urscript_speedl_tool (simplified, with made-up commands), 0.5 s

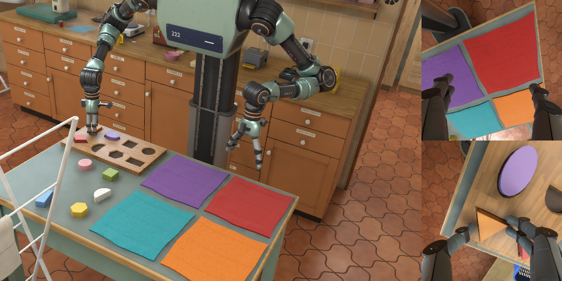R -422 952 1605, 0 100 -1, 5 -1 -100, 52, tips 0 -37 146, 12 34 147, -12 32 147. L 192 812 1255, -5 99 -10, 63 -5 -78, 126, tips 0 75 145, 12 -74 147, -12 -74 147. Base. Camera 1811, 5 52 85, 100 -9 0

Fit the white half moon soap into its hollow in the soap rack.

right: speedl(in_tool([0.001, 0.004, -0.031, 0.00, 0.00, 0.00]), a=5)
right: rq_move(160)
right: set_thumb([0.000, 0.013, -0.002])
right: set_index([0.000, -0.009, 0.000])
right: set_middle([0.000, -0.012, -0.002])
left: speedl(in_tool([0.000, 0.000, 0.000, 0.00, 0.00, 0.00]), a=5)
left: rq_move(0)
left: set_thumb([0.000, 0.000, 0.000])
left: set_index([0.000, 0.000, 0.000])
left: set_middle([0.000, 0.000, 0.000])
set_base([0.000, 0.000, 0.000])
